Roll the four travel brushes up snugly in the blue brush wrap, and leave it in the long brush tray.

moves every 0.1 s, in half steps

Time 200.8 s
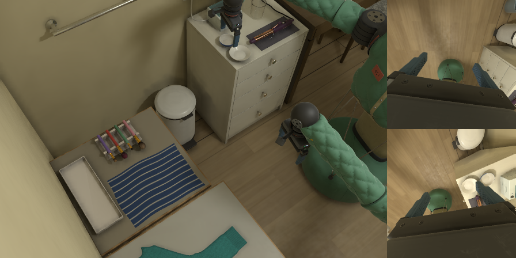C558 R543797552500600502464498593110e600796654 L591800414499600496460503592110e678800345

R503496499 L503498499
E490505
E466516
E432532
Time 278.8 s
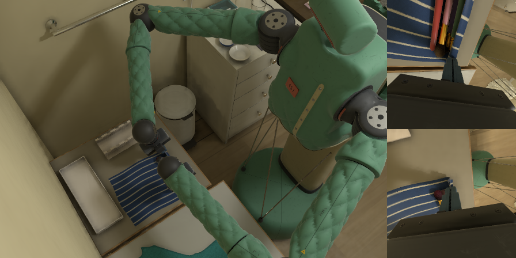C558 R469844441528595517580468550002e456769556 L492842400522596518579472554002e567782303

hold
R498496500 L499498496500500498500
R496494499502500498500 L495498493
R495494497503500497500 L492498490503500497500
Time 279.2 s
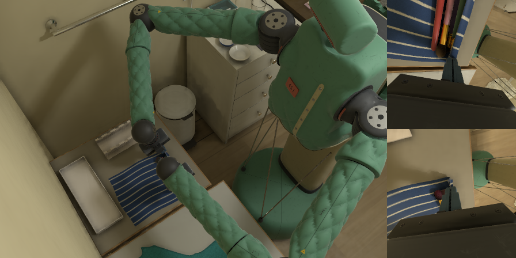C558 R468843440528594517580467550002e456769555 L491842399523596518579471554002e567783303

R491494494503500497500 L490496490503500495500
R489494493503500497500 L490496490503500495500e488498509
R489496493505498497500 L490496491503500495500
R489496493505498495500 L490498491503500495500
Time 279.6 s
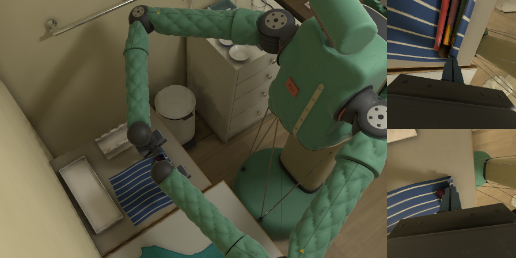C558 R466843439531593519579464549002e455769553 L488842398527594521578466553002e566782304

R488496491503500495500 L490500491503500495500
R490496491503500495500e491500475 L490498491504502493500
R489498493505500495500 L490498490504502491500
R489498493505500495500 L490502490504500493500
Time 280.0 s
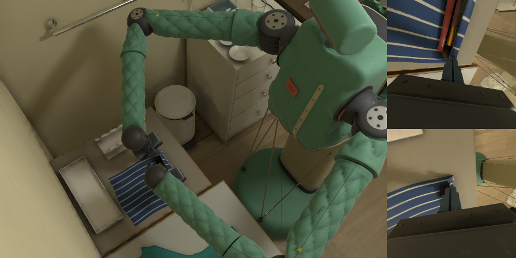C558 R464843437535591521577459548002e454768549 L485843396531592523577461551002e565784305

R490498491503500495500 L492504490504500493500
R491500494503500495500 L494504492503500495500
R491500496505500495500 L495502493503500497500
R493500494505500495500 L499500496500500498500
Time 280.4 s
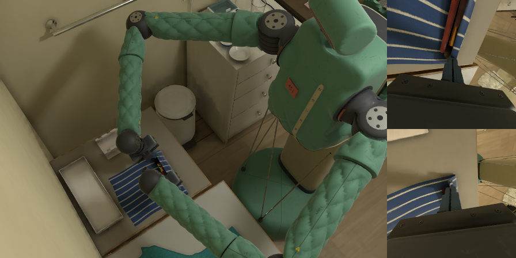C558 R461844436539589524575454547002e453769546 L482844394536590526574456550002e564785306

R497500495503500497500
hold
hold
hold
R498498500502500498500 L501498496500500498500
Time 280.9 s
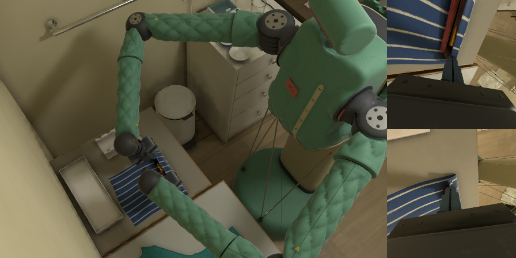C558 R460845435541588525574452546002e453770545 L482844394536590526574456550002e564785306

R495498497 L497498495501500496500
R493498494503498497500 L494500492503500495500
R491498494503498495500 L492500492503500495500
R489500493503500495500 L492500492503500495500
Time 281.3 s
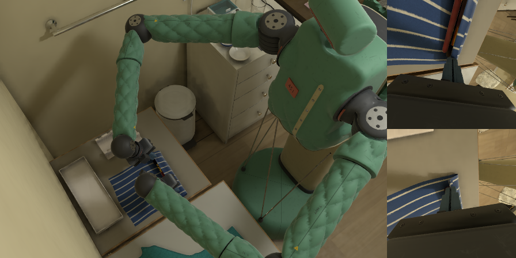C558 R459845434543586527573449546002e452770542 L481845393538588528573452550002e563786307

R491502494505500495500 L492500492503500495500
R491502494505500495500 L494502492503500495500
R492502492505500495500 L494504492504502493500e484504517
R493504494503500495500 L494504492504502493500
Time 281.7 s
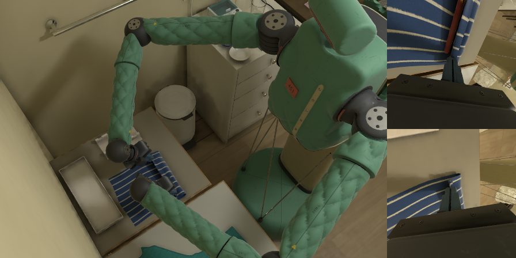C558 R456846433547583529571445544002e452771539 L478846392542586530571448548002e561786309

R493506494504500493500 L492504492504500493500
R495506495506500493500 L494508492504500493500
R495506495506498493500 L495508493503500495500
R497506497503500495500 L497506495503500495500
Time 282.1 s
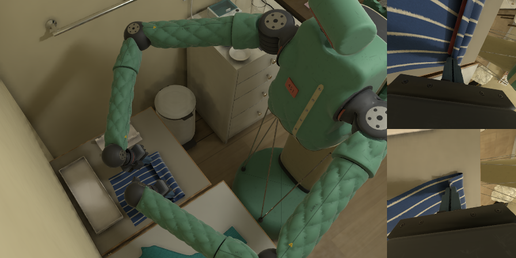C558 R454848431552579532567439542002e451773535 L476848390547582533567442546002e560788311

R498502498503500497500 L498502498
R500500500 L500500498500500498500
hold
hold
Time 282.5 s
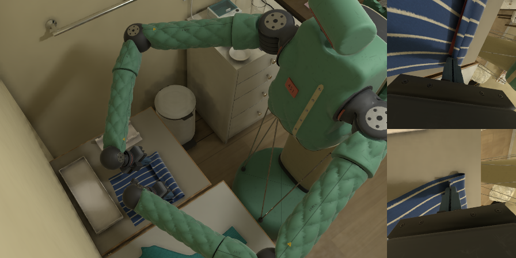C558 R454849431553578533566437541002e451774534 L475849390549580534566440546002e559789312

hold
R498500498 L499500496
R495504493 L495502493
R494504492 L494504492
R495504495500500502514 L495506495500502500515
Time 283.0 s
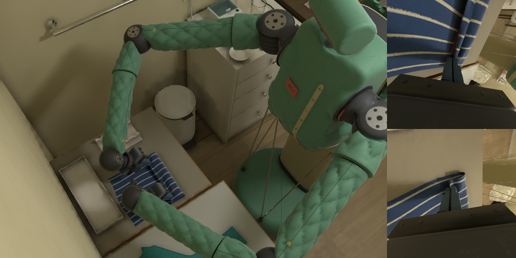C558 R453850430554578533566437541002e451774532 L474850389549580534566440546002e559789312

R497500497500500502507 L498504498500502500507
R500498500
L502496498500500502494
hold
